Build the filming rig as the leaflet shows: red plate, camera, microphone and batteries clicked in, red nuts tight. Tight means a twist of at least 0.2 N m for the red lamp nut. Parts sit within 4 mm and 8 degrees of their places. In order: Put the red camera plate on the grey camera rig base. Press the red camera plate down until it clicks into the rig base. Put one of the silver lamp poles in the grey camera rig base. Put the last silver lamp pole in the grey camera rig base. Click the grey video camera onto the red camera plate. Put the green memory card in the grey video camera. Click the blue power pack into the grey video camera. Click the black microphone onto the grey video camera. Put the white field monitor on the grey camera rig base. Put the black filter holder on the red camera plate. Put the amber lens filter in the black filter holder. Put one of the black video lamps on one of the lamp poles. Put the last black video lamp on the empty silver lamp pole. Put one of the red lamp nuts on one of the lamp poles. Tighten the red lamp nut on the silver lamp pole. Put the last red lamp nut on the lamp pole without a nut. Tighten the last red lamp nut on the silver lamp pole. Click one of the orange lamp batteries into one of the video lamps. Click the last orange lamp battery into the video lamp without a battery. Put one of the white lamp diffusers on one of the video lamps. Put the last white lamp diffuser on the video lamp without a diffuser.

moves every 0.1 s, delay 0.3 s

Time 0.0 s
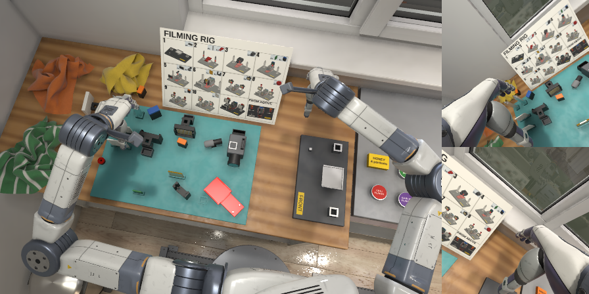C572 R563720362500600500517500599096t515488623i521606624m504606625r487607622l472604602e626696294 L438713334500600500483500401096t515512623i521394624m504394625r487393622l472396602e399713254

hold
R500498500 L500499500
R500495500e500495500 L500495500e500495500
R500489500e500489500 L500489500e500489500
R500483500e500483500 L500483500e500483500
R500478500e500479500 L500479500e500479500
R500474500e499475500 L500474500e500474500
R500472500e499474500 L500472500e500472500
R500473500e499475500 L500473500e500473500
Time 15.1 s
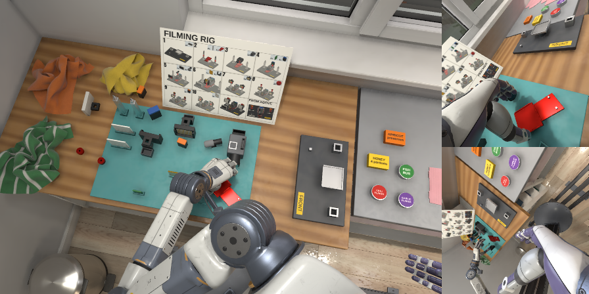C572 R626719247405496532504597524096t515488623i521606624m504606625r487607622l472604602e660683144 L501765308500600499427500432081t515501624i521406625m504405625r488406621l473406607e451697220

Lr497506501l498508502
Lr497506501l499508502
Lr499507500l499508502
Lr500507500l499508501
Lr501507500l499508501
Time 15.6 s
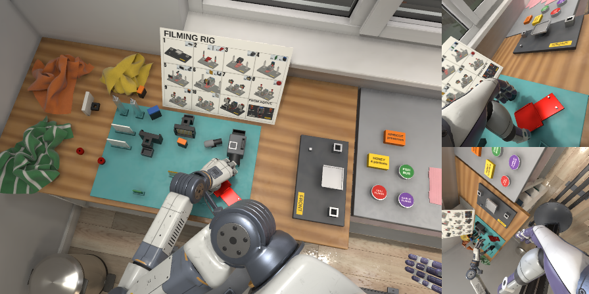C572 R626719247405496532504597524096t515488623i521606624m504606625r487607622l472604602e660683144 L501765308500600499427500432078t515500624i521406625m504407625r485416622l470417611e451697220

Lr501506500l500508501
Lr501506500l500508500
Lr501506500l500508500
Lr500506500l501507500
Lr500506499l502507499
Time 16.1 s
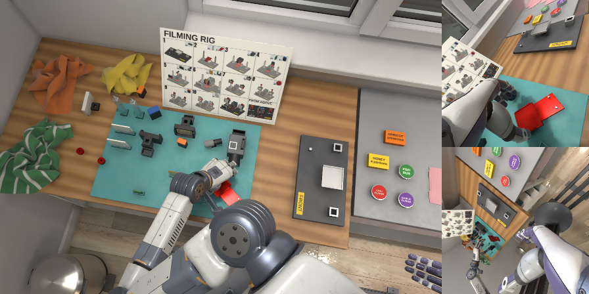C572 R626719247405496532504597524096t515488623i521606624m504606625r487607622l472604602e660683144 L501765308500600499427500432078t515500624i521406625m504407625r485425622l469427613e451697220

L500506500r501506499l503507499
L501516500r501506499l503507499
L501528500r501505499l503506499
L501536500r501505499l503506498e509514503
L501536500r501505499l503506498e509513504
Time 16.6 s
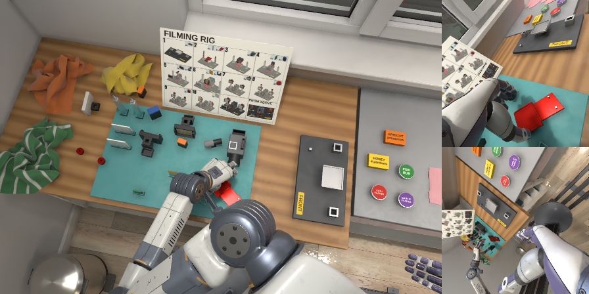C572 R626719247405496532504597524096t515488623i521606624m504606625r487607622l472604602e660683144 L501767308500600499427499432078t515500624i521406625m504407625r486436621l472441612e452698220

L500529500r501505499l502506498e507510503
L500517500501500500500r500505499l502505498e503506503
L500507500r500505499e501503501
Lr500505499l501502499e500500500
Lr501505499l501502499
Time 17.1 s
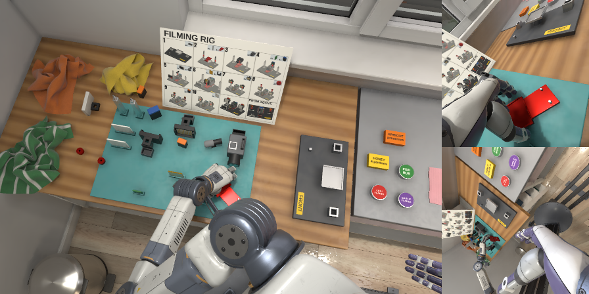C572 R626719247405496532504597524096t515488623i521606624m504606625r487607622l472604602e660682144 L501782308500600500427500432078t515500624i521406625m504407625r487444620l476450609e455703222

Ll501502499
Lt501490500i500506500m500507500
Lt502482501i500508501l501501499
Lt502483501i501508501m499505501
L500500500t501484500i501507500m500504501l500501499
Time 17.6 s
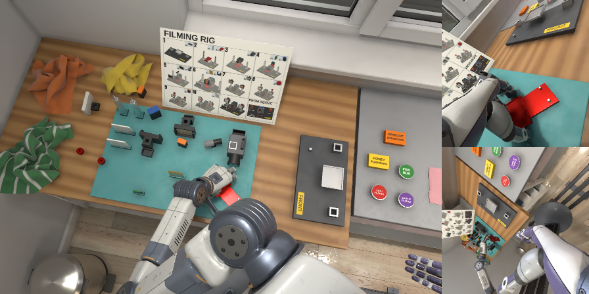C572 R626719247405496532504597524096t515488623i521606624m504606625r487607622l472604602e660682144 L501782308500600500427500432075t516498624i521408625m504408625r488450619l477453607e455703222

Lt500484500i501508500m499504502l500501499
hold
Lt499484499m499505501l501501499
Lt498483499l501501499
hold
Lt499484499m500506500l500501499
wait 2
L500492501
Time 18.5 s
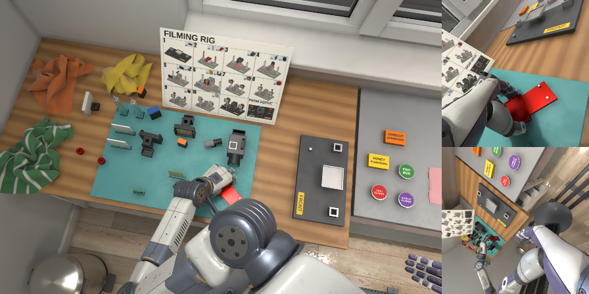C572 R626719247405496532504597524096t515488623i521606624m504606625r487607622l472604602e660682144 L501782307500600500427500432061t515488626i522412626m502411628r488450619l479456604e455703222

L500481501
L500467500e494489495
L501461499500502500500e492486495
L510464499500507500500
L520475501500514500500
L526487503499519499500
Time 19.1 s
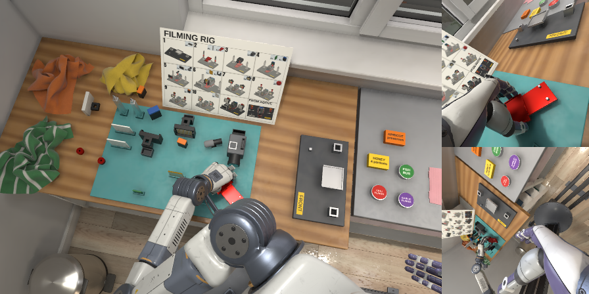C572 R626719248405496532504597524096t515488623i521606624m504606625r487607622l472604602e660683144 L501774308500600500427500432061t515488626i523412626m503411628r488450619l479457604e454701221

L526494504500520499500
L525498503500521500500
L524499502500521500500
L524498502499521500500
L525498502500520500500e495508540
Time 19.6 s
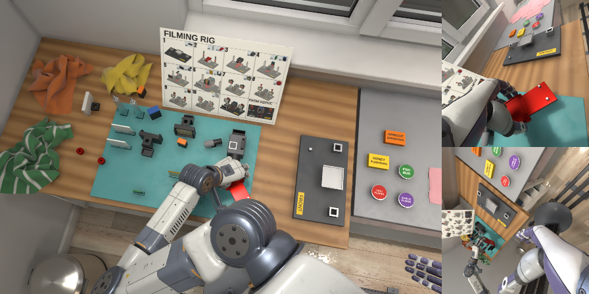C572 R626719248405496532504597524096t515488623i521606624m504606625r487607622l472604602e660682144 L511765309500600500412500452061t515488626i523412626m503411628r488450619l479457604e447699230

L525498503500520500500e498509540
L525499502500520499500e500508541
L524499502500521499500e501506544
L524499502500521500500e504507544
L524499503500520500500
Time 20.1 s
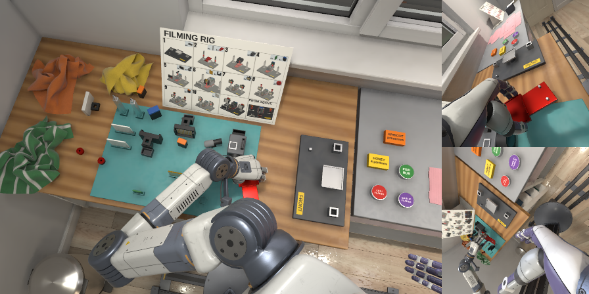C572 R626719247405496532504597524096t515488623i521606624m504606625r487607622l472604602e660682144 L523764310500600500401500485061t515488626i523412626m503411628r488450619l479457604e443702249

L524499503499520500500
L524499502499520500500
L524499502500521500500
L525499502500521499500
L524498503500521499500
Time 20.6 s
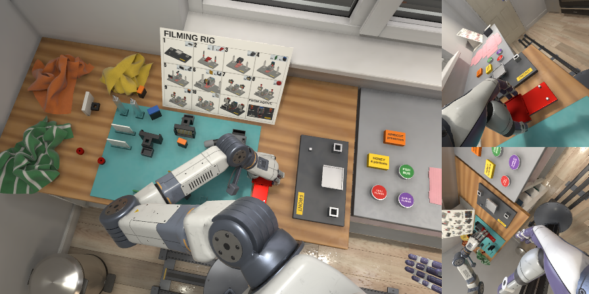C572 R626719247405496532504597524096t515488623i521606624m504606625r487607622l472604602e660682144 L535764311500600500403500523061t515488626i523412626m503411628r488450619l479457604e446706275

L524498503500520500500
L524498502500520500500
L524498502500520500500
L524499503500520500500
L524499503500521500500
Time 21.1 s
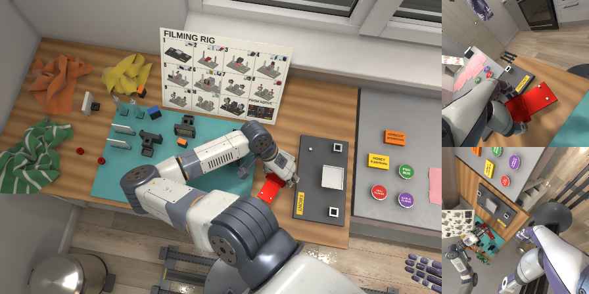C572 R626719247405496532504597524096t515488623i521606624m504606625r487607622l472604602e660682144 L546764312500600500415500552061t515488626i523412626m503411628r488450619l479457604e454708290

L525499502500521500500
L525499502499521500500
L525498502499520500500
L525498502500520499500
L524498502500520499500
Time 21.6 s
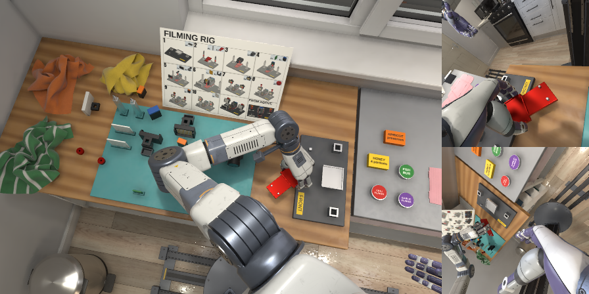C572 R626719247405496532504597524096t515488623i521606624m504606625r487607622l472604602e660682144 L558763314500600500438500578061t515488626i523412626m503411628r488450619l479457604e468713304

L524499502500520500500
L524499503500520500500
L525499503500521500500
L525499503500521500500
L525499502500521500500
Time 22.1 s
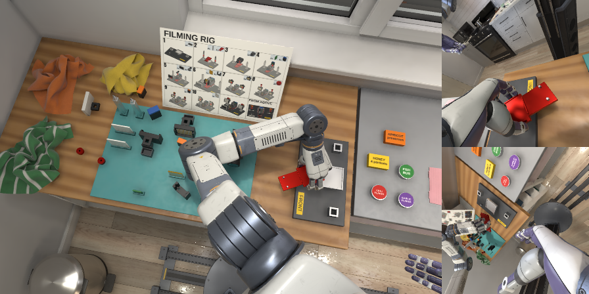C572 R626719247405496532504597524096t515488623i521606624m504606625r487607622l472604602e660682144 L570763315500600500470500595061t515488626i523412626m503411628r488450619l479457604e491716314

L525501502500520500500
L525504502500520500500e540491511
L525507503501518500500e538490510
L518510503501512500500
L510512501
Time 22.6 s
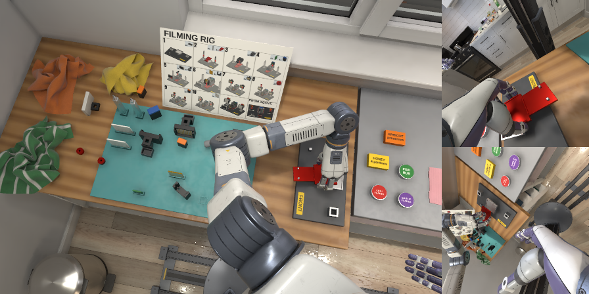C572 R626719247405496532504597524096t515488623i521606624m504606625r487607622l472604602e660682144 L581763316500600499501501600061t515488626i523412626m503411628r488450619l479457604e507716318

L502509500500501500500
hold
hold
hold
hold
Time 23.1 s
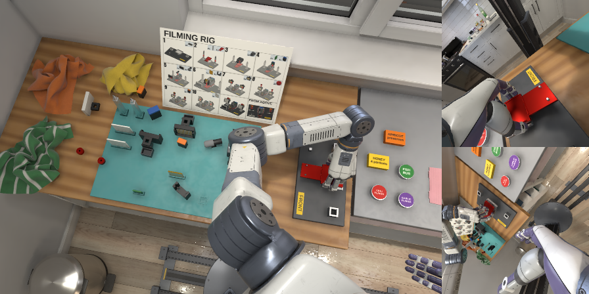C572 R626719247405496532504597524096t515488623i521606624m504606625r487607622l472604602e660682144 L587768317500600500515500599061t514488626i523412626m503411628r488450619l479457604e518714320

L500500500
L500501500500499500500
L500502500501498500500
L500503499501497500500
L500503499
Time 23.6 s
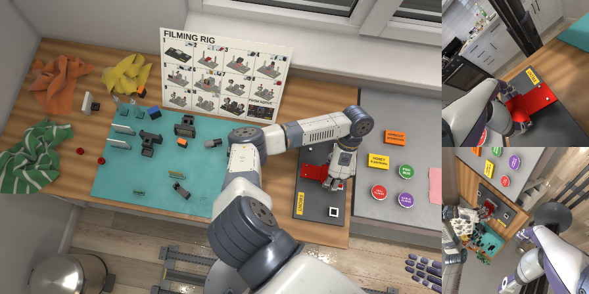C572 R626719247405496532504597524096t515488623i521606624m504606625r487607622l472604602e660682144 L587768317500600500515500599061t514488626i523412626m503411628r488450619l479457604e518714320

L499504499
L500504500
L500504499
L500503500
hold
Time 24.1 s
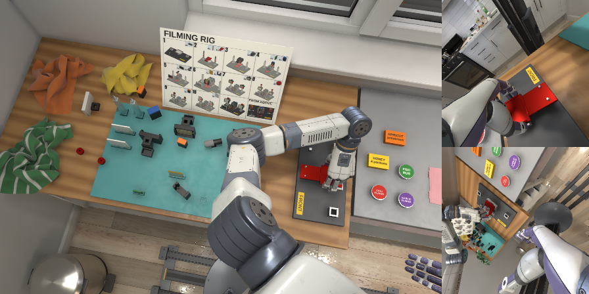C572 R626719247405496532504597524096t515488623i521606624m504606625r487607622l472604602e660682144 L587770317500600501512499599061t514488626i523412626m503411628r488450619l479457604e517715319

Ll501501498
L500501500m500505500
Ll501502498
Lt498508499i500496500m500492500l501502498
Lt496516498i499503501
Lt496511499m500491500
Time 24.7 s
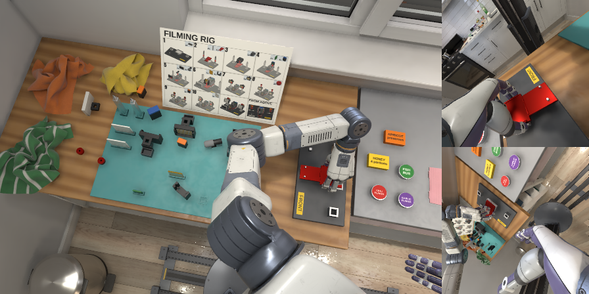C572 R626719247405496532504597524096t515488623i521606624m504606625r487607622l472604602e660682144 L587770317501600500512499599061t514488626i523412626m502411628r488450619l479458602e518715319

Lt497507500i499503501m500491499l500501498
Lt499504500i500504501m500495500
Lt499507499l500501498
L500501501t499511497i500502501m500501500l501502498
Lt499511496i501501500m500501500l501502498
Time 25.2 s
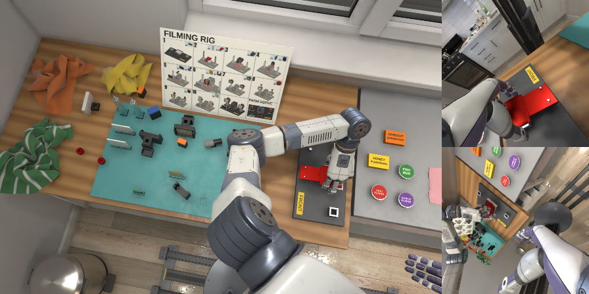C572 R626719247405496532504597524096t515488623i521606624m504606625r487607622l472604602e660682144 L587771317500600501512499599080t510501625i522412627m502399627r488450619l480460599e518715319

Lt499509496i501498500l501501498
Lt499504498i501495499l500501498
Lt500499501
Lt500496502i500495499l500501498
Lt500498501i499498500
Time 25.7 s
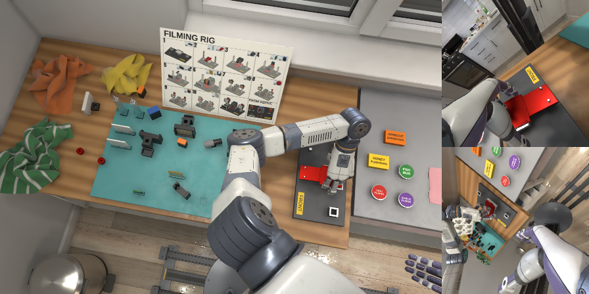C572 R626719247405496532504597524096t515488623i521606624m504606625r487607622l472604602e660682144 L587771317500600501512499599094t509514621i523411627m502399627r488450619l481462596e518715319

Lt500502499i499500500l501501498
L500501500l500501498
L500502500i500500501l500501498
L500504500t500499500i500500501
L500505500i500499500l501500498
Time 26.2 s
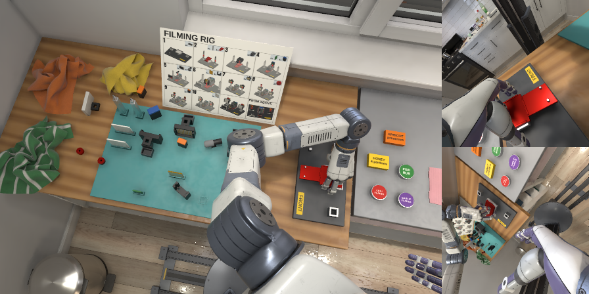C572 R626719247405496532504597524096t515488623i521606624m504606625r487607622l472604602e660682144 L587771317500600501512499599096t509513622i522406626m502399627r488450618l482464593e518715319

L500506500t500498501i501494499
L500507501t500498501i501492498r500498501l500500498
L500508501t500499501i501495499r499497502l500501498
L501500501500500500500t500501499i500498499r499495503l500501498
L500500502t500502499l500501498
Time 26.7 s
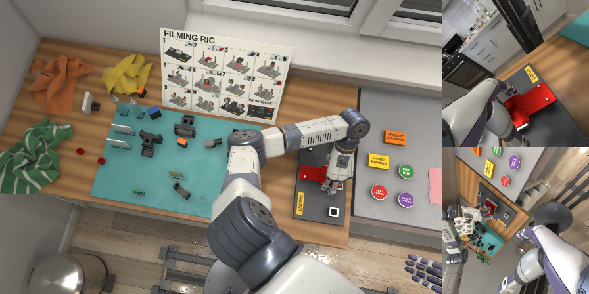C572 R625718247405496532504597524096t515488623i521606624m504606625r487607622l472604602e660682144 L587772316501600501513499599096t509513622i523402626m502399627r489452617l482465590e518715319

L501500502500499501500t500503499r499494503l500500498
Li500502501r499495503l500500498
Li500503501l500500498
Li500501500l500500498
Ll500500498
